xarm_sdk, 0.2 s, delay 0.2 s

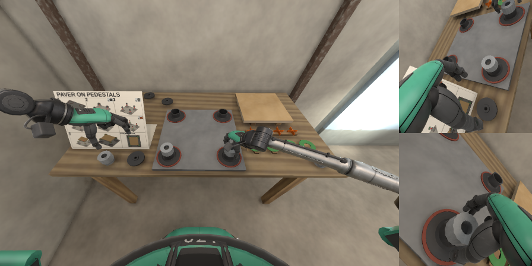R 465 -149 68, 0 0 -100, 96 29 0, 76, tips 15 1 124, 24 93 125, 7 92 125, -10 40 66, -22 39 60. L 401 298 232, 0 0 -100, -71 70 0, 84, tips 15 2 124, 23 -96 126, 6 -96 125, -10 -40 66, -21 -39 59. Base. Head 0 45. Camera 107 0 587, 66 0 -75, 0 -100 0
right.set_servo_cartesian([465.1, -148.9, 68.3, 179.9, -0.1, 106.7])
right.set_gripper_position(675)
right.move_thumb(14.5, 1.2, 124.2)
right.move_index(23.5, 92.6, 125.3)
right.move_middle(6.8, 92.2, 125.4)
right.move_ring(-9.8, 39.9, 65.9)
right.move_little(-21.6, 39.1, 60.0)
left.set_servo_cartesian([400.6, 298.1, 231.5, -179.8, -0.1, -134.6])
left.set_gripper_position(740)
left.move_thumb(15.3, 2.4, 124.5)
left.move_index(23.4, -96.0, 125.5)
left.move_middle(6.0, -96.4, 125.1)
left.move_ring(-9.8, -39.8, 66.0)
left.move_little(-21.2, -39.0, 59.2)
base.move(0.0, 0.0, 0.0)
head.move(-0.1, 45.0)

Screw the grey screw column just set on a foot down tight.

right.set_servo_cartesian([465.7, -149.1, 69.2, 179.9, 0.0, 106.7])
right.set_gripper_position(595)
right.move_thumb(14.5, 7.2, 124.2)
right.move_index(23.5, 87.6, 125.3)
right.move_middle(5.8, 87.2, 125.4)
right.move_little(-21.5, 39.1, 60.1)
left.set_servo_cartesian([400.6, 298.0, 231.7, -179.8, -0.1, -134.6])
left.set_gripper_position(744)
left.move_thumb(15.4, 2.8, 124.4)
left.move_index(23.3, -95.9, 125.5)
left.move_middle(6.1, -96.6, 125.1)
left.move_ring(-9.8, -39.8, 66.1)
left.move_little(-21.0, -39.0, 59.3)
base.move(0.0, -0.1, 0.0)
